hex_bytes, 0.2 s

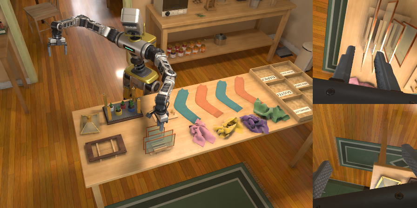R -719 1134 1703, -10 96 -27, 78 24 57, 110. L 54 1193 1040, 0 100 -7, -37 7 93, 32. Base. Camera 1449, 2 69 72, 100 -3 0

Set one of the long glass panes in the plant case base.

8008008008008008000007C68398887AB7ED7FBB62800800800
